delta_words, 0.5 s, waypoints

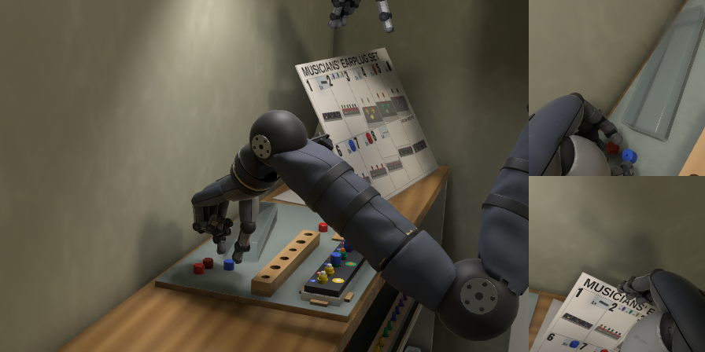R 174 102 1406, 0 100 0, -74 0 68, 96, tips 15 -12 123, 21 106 124, 4 106 125, -13 107 122, -28 104 102. L -40 406 1066, -3 100 4, 65 5 -75, 11, tips 15 -29 124, 15 -66 126, 6 -43 74, -10 -40 66, -21 -39 59. Camera 446, 1 27 96, 100 -3 0

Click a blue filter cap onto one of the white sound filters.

R right 0 L left 1 down 12 open 1t500500500i499500500m500500500r500500500l501500499
